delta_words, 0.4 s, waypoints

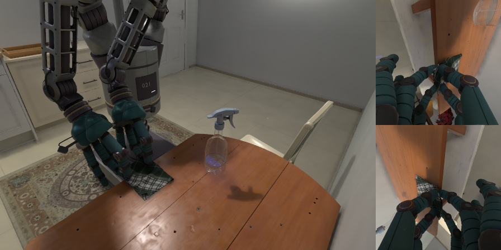R -217 543 552, 57 76 -30, -61 64 46, 0, tips 0 -16 233, 37 124 232, 0 12 236, -37 124 232. L -152 543 624, 39 76 -52, 55 -65 -53, 0, tips 0 13 233, 37 -129 230, 0 -15 236, -37 -129 230. Camera 1354, 1 53 85, 100 -2 0

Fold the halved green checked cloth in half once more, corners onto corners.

R right 14 up 28 near 11 tipaway 8 tipleft 9t500515494i500501500m500477490r500501500 L right 13 up 28 near 12 tipaway 8 cw 1 tipleft 9t500483493i500505502m500524490r500505502
